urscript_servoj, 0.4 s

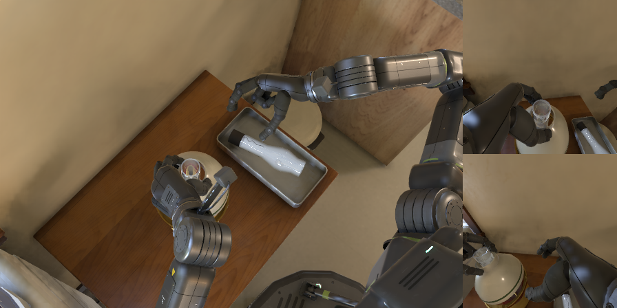R joints 132 93 -97 133 84 -57 84, 438 -279 1029, 29 65 -71, 92 -39 2, 69, tips 15 4 125, 24 89 125, 7 89 125, -10 40 66, -21 39 59. L joints 91 11 -58 102 56 -81 86, 497 -132 1021, -8 -59 -80, -99 14 0, 48, tips 14 -13 125, 24 -76 125, 6 -77 125, -10 -43 56, -22 -42 51. Torso joints 181. Camera 351 158 1933, 9 -36 -93, -92 -39 6
servoj([2.3027, 1.6270, -1.6935, 2.3257, 1.4632, -1.0003, 1.4681]) # right
rq_move(71) # right
set_thumb([0.015, 0.004, 0.125]) # right
set_index([0.024, 0.089, 0.125]) # right
set_middle([0.007, 0.089, 0.125]) # right
set_ring([-0.010, 0.040, 0.066]) # right
set_little([-0.021, 0.039, 0.059]) # right
servoj([1.5864, 0.1928, -1.0091, 1.7828, 0.9833, -1.4160, 1.5025]) # left
rq_move(127) # left
set_thumb([0.014, -0.013, 0.125]) # left
set_index([0.024, -0.076, 0.125]) # left
set_middle([0.006, -0.077, 0.125]) # left
set_ring([-0.010, -0.043, 0.056]) # left
set_little([-0.022, -0.042, 0.051]) # left
set_torso([0.181])

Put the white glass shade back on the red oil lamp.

servoj([2.3022, 1.6270, -1.6941, 2.3262, 1.4622, -0.9996, 1.4688]) # right
rq_move(70) # right
set_middle([0.007, 0.088, 0.125]) # right
set_little([-0.022, 0.039, 0.059]) # right
servoj([1.5264, 0.2108, -1.0381, 1.8148, 0.9341, -1.3835, 1.5084]) # left
rq_move(167) # left
set_thumb([0.016, -0.032, 0.122]) # left
set_index([0.023, -0.067, 0.123]) # left
set_middle([0.006, -0.068, 0.123]) # left
set_ring([-0.011, -0.042, 0.056]) # left
